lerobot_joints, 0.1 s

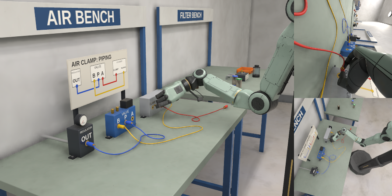R joints -35 14 93 56 -72 -126, 468 493 58, 48 67 -56, -79 61 6, 3, tips 22 38 128, 25 67 131, 8 54 76, -13 52 67. Torso joints 625. Base. Camera -975 743 500, 96 -13 -26, -14 -99 -2
{"j1.pos": -35.4, "j2.pos": 13.6, "j3.pos": 93.3, "j4.pos": 56.3, "j5.pos": -72.3, "j6.pos": -126.2, "grip.pos": 3, "thumb_x.pos": 21.7, "thumb_y.pos": 38.1, "thumb_z.pos": 128.3, "index_x.pos": 24.5, "index_y.pos": 66.9, "index_z.pos": 131.0, "middle_x.pos": 8.2, "middle_y.pos": 53.8, "middle_z.pos": 75.8, "ring_x.pos": -13.3, "ring_y.pos": 51.8, "ring_z.pos": 67.0, "t1.pos": 624.9, "forward.pos": 0.0, "left.pos": 0.0, "turn_left.pos": 0.0}

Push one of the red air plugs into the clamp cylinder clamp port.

{"j1.pos": -35.5, "j2.pos": 13.8, "j3.pos": 91.5, "j4.pos": 56.7, "j5.pos": -71.2, "j6.pos": -127.7, "grip.pos": 0, "thumb_x.pos": 21.4, "thumb_y.pos": 41.7, "thumb_z.pos": 127.2, "index_x.pos": 25.5, "index_y.pos": 61.1, "index_z.pos": 127.2, "middle_x.pos": 8.3, "middle_y.pos": 53.0, "middle_z.pos": 76.4, "ring_x.pos": -13.3, "ring_y.pos": 51.1, "ring_z.pos": 67.5, "t1.pos": 625.0, "forward.pos": 0.1, "left.pos": 0.0, "turn_left.pos": 0.0}
